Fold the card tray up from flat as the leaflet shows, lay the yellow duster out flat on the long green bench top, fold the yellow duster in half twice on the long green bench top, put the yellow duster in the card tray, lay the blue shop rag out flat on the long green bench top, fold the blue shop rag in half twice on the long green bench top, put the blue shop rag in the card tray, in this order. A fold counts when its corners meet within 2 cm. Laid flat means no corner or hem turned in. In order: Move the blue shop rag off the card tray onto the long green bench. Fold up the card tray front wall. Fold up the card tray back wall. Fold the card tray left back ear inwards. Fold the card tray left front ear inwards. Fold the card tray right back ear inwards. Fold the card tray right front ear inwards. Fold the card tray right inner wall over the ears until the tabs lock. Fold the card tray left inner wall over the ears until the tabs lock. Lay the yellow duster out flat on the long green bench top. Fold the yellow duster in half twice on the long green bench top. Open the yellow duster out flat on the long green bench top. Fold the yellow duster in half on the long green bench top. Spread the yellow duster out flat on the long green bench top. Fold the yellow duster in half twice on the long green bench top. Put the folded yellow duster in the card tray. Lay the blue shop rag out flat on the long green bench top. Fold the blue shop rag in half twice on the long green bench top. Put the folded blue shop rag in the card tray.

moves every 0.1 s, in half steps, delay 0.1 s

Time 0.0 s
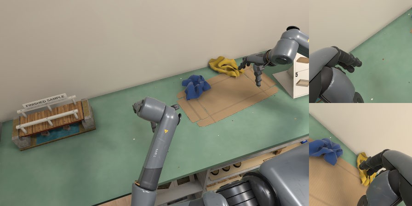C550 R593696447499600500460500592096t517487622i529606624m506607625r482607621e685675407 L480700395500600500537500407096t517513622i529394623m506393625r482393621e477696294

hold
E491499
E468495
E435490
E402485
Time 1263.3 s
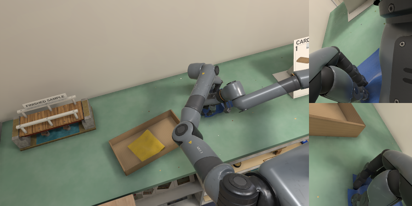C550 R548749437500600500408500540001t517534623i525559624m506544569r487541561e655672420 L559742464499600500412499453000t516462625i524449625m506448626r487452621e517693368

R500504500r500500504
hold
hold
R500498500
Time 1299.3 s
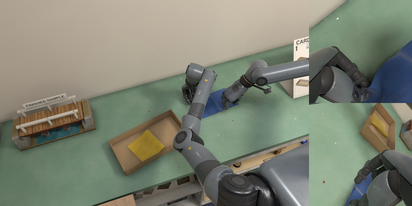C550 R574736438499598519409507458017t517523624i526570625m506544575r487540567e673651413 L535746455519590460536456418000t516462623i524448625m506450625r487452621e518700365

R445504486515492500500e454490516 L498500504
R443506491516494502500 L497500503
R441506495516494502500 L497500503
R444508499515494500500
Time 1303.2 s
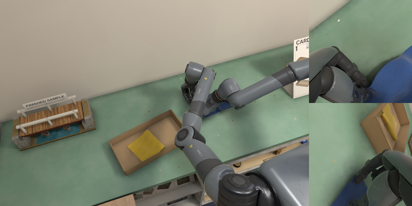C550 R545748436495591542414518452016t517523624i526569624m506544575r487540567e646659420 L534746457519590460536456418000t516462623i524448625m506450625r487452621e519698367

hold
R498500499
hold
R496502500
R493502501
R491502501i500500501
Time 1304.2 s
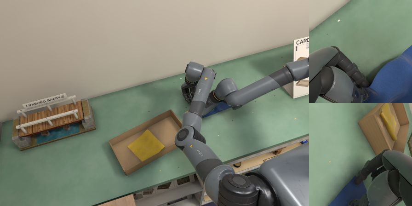C550 R542748437495591542414518452015t517523624i525567625m506544575r487540567e643659420 L534746457519590460536456418000t516462623i524448625m506450625r487452621e519698367

R496502505
R497502503i500503500
hold
R498500504
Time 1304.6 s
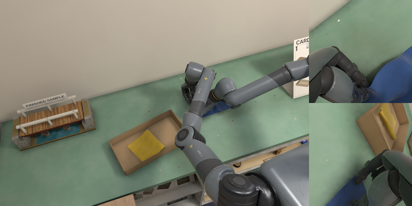C550 R541748438495591542414518452016t517523624i525568625m506544575r487540567e642659420 L534746457519590460536456418000t516462623i524448625m506450625r487452621e519698367

R499500502i500503500
hold
hold
hold
R499496508
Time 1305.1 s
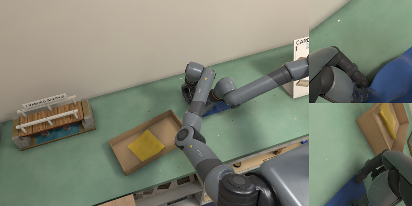C550 R541748438495591542414518452017t517523624i526570625m506544575r487540567e642659420 L534746457519590460536456418000t516462623i524448625m506450625r487452621e519698367

R498492514i500501501
R498492521i500500501
R498498521502500501500i500498500
R498500514
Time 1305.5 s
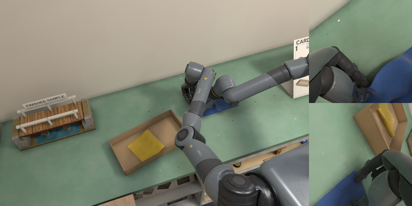C550 R541747441495590542414518452017t517523624i526571626m506544575r487540567e642659420 L534746457519590460536456418000t516462623i524448625m506450625r487452621e519698367

R500500504
hold
hold
R513482501 L500500500502500501500
R526466504497504501500 L498500499504500502500
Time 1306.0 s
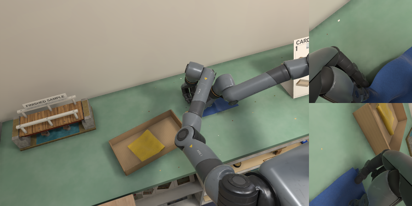C550 R541747443495590543414518452016t517523624i526569625m506544575r487540567e642659420 L534746457519590460536456418000t516462623i524448625m506450625r487452621e519698367

R538460507495512502500 L498498499506500502500
R544462508492522503500 L498498499506500502500
R540472508491528505500 L497500501506502502500
R533484509491530505500e537492494 L497500501506502502500
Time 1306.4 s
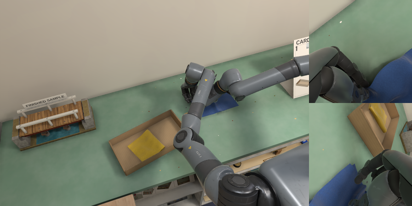C550 R548739444497591540410515459016t517523624i526569625m506544575r487540567e650654419 L533746457517591463537459417000t516462623i524448625m506450625r487452621e518699365

R530492510489532506500 L497500501507500503500
R530490510489532506500 L496500500507500503500
R531490509490530504500 L496500500507500503500
R529490508491530505500 L497498501506500502500
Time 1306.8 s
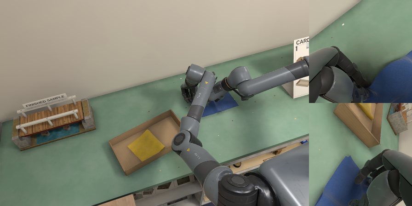C550 R556737446502594533402508481016t517523624i526569625m506544575r487540567e659654418 L533746458515593468537464414000t516462623i524448625m506450625r487452621e516701364

R531490509491532507500 L497498501506502502500
R532490507489530506500 L497500501507502505500
R531490509489530506500 L497500501507500503500
R533490509491532505500 L497500501507500503500
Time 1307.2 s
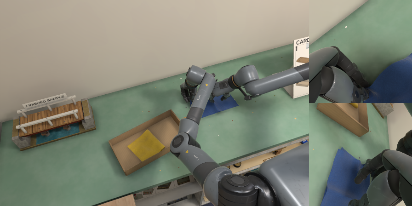C550 R562734447504597525400503503016t517523624i526569625m506544575r487540567e666655416 L532746458512595472537469412000t516462623i524448625m506450625r487452621e514703362

R533490509491532505500 L495500502506500502500
R529490508491530505500e526496489 L497500501506500502500
R527494509491530505500 L496500500507500503500
R523496507493532506500 L496500500507502503500
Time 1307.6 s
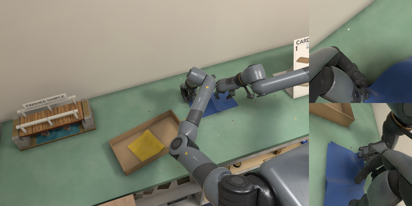C550 R570732449505598517404500526016t517523624i526569625m506544575r487540567e673656414 L531746459511597476538474411000t516462623i524448625m506450625r487452621e513704361

R519500506494532504500 L497500501506502502500
R518500508494532504500 L497500501507500503500
R518500510496532505500 L497500501507500503500
R518500508496532505500 L497500501506500502500
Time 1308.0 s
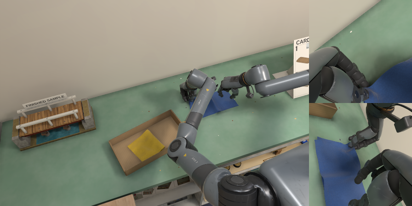C550 R574732450505599511413499549016t517523624i526569625m506544575r487540567e677658412 L530746459508598482538480410000t516462623i524448625m506450625r487452621e512705359

R517498507496532505500 L496500500506500502500
R517498507494532504500 L496500500507502503500
R516498509495532502500 L497500503507502503500
R518502508495532502500 L497500503507500503500
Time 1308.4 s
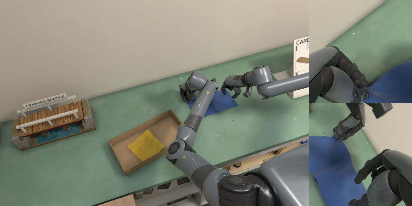C550 R578732452503600507427498568016t517523624i526569625m506544575r487540567e679660411 L529746459506599486538485409000t516462623i524448625m506450625r487452621e510706357

R518500508496532505500e501498498 L497500501506500502500
R518500508496532505500 L497500501506500502500
R517500507497530503500 L497500501507500503500
R515500506497526503500 L496500498506500502500
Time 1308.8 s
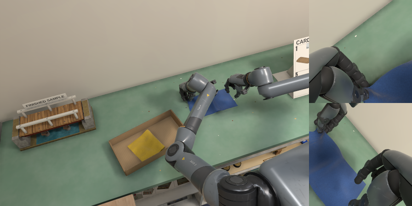C550 R582732453501600502446499584016t517523624i526569625m506544575r487540567e680660411 L529746460504600491538490408000t516462623i524448625m506450625r487452621e510708356

R511498505497520503500 L496500498504500502500
R507500503497514501500 L498500499504502502500
R504500502
R502500501500502500500 L500500500
